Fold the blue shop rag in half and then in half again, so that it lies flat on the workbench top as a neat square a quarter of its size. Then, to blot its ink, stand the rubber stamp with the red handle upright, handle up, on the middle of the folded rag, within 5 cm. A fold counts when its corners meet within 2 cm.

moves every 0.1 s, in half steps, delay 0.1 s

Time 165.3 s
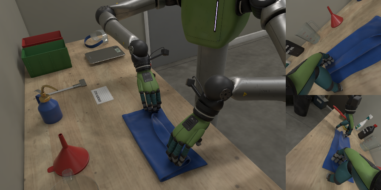C536 R500637424500600500527500404047t515516625i521577626m504578626r488578621l473580609e449574519 L524637364508600503590491543080t515501625i521406625m504406626r487405622l472404607e623604394

R504500502 L520502506
R504500502 L521500508
R506500503 L522500509
R506500503 L521500511
R506500503 L522500509
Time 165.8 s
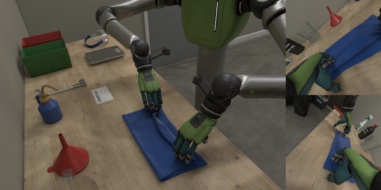C536 R502637425500600500527500404047t515516625i521577626m504578626r488578621l473580609e449574519 L529637367508600503590491543080t515501625i521406625m504406626r487405622l472404607e629603395

R506500503 L524500511
R506500503 L527502511e531488501
R506502503 L525502512
R507502504 L527500511
R507500504 L525500509
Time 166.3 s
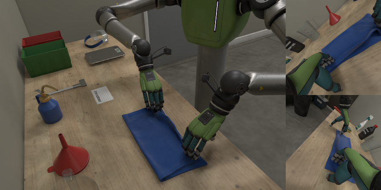C536 R503637426500600500527500404047t515516625i521577626m504578626r488578621l473580609e449575519 L536638370508600503590491543080t515501625i521406625m504406626r487405622l472404607e637600396

R506498503 L522500509
R506500503 L522500509
R506500503 L522500509
R506500503 L521500508
L518500508
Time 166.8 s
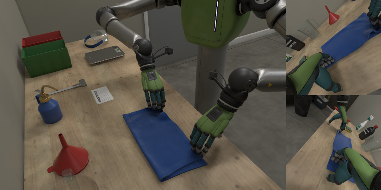C536 R505637426500600500527500404047t515516625i521577626m504578626r488578621l473580609e449575519 L542637372508600503590491543080t515501625i521406625m504406626r487405622l472404607e644598397

R501500501 L515498508
R501500501 L514488506
L513474505
L508460503
L501456501
